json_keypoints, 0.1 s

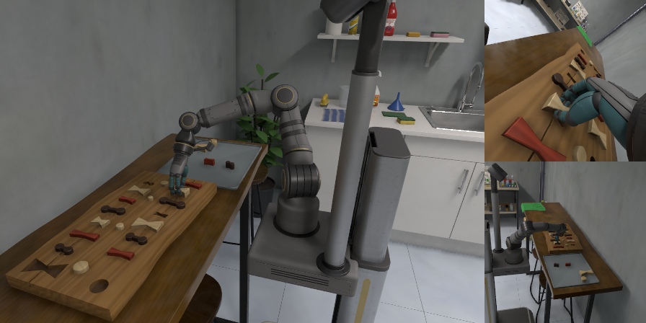R 431 70 53, 4 2 -100, 6 100 2, 11, tips 13 28 104, 20 51 105, 5 52 105. Base. Camera -6 864 580, 25 -87 -43, -96 -28 1
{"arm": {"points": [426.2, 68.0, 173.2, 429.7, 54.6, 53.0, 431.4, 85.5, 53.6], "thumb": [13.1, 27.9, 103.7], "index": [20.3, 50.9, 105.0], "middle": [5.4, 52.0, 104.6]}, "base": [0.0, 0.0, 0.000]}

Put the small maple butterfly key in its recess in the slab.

{"arm": {"points": [426.9, 68.1, 170.9, 430.7, 60.1, 50.8, 431.8, 80.0, 51.2], "thumb": [13.6, 30.9, 102.7], "index": [19.8, 48.4, 104.5], "middle": [5.4, 50.0, 104.1]}, "base": [0.0, 0.1, 0.000]}
